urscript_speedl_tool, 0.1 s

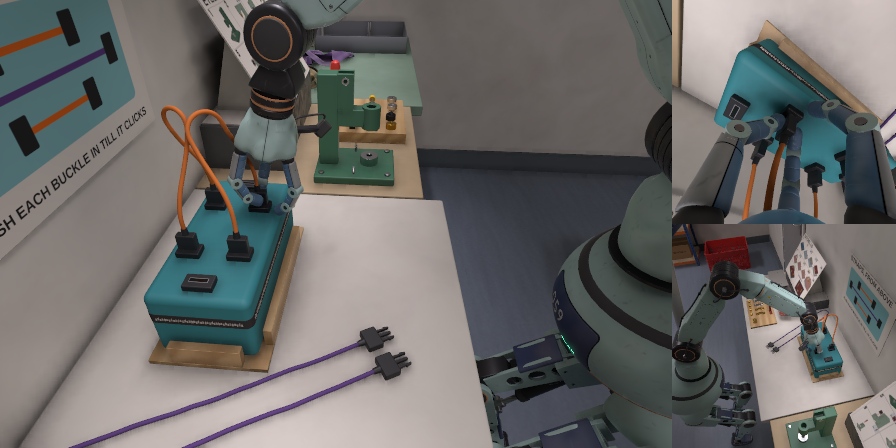R -123 358 546, -23 97 6, 0 6 -100, 24, tips 0 -7 146, 33 19 146, -1 15 138. Base. Camera 499, 0 61 80, 100 0 0

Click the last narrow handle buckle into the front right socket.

speedl(in_tool([0.002, 0.004, 0.020, 0.00, 0.00, 0.00]), a=5)
rq_move(238)
set_thumb([0.000, -0.082, 0.052])
set_index([0.000, 0.000, 0.000])
set_middle([0.000, 0.000, 0.000])
set_base([0.000, 0.000, 0.00])
